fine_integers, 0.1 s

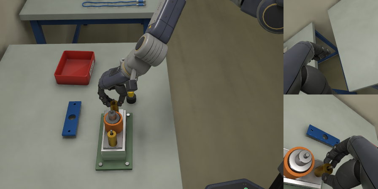R 524 -247 119, -1 -1 -100, 92 -39 0, 16, tips 15 29 124, 24 61 125, 6 60 125, -10 42 56, -22 42 51. L 413 302 277, 0 0 -100, -100 0 0, 96, tips 15 12 123, 21 -106 124, 4 -106 125, -13 -107 122, -28 -104 102. Base. Camera 540 358 760, -12 -69 -71, -98 18 -1
52429,-24710,11884,26157,17360,-169,1595,1479,2943,12415,2427,6060,12521,607,6015,12499,-996,4232,5602,-2180,4174,5095,41265,30203,27670,22219,-22209,25,9600,1504,1199,12308,2110,-10567,12423,401,-10621,12530,-1255,-10690,12154,-2815,-10437,10222,0,0,0

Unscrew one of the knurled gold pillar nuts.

52410,-24678,11813,22527,21955,-64,99,1774,5589,11414,2122,4700,11969,554,4857,11945,-1003,4255,5584,-2127,4139,5113,41289,30201,27630,22228,-22216,25,9600,1501,1199,12308,2112,-10567,12423,401,-10620,12530,-1257,-10690,12154,-2817,-10437,10223,18,4,1
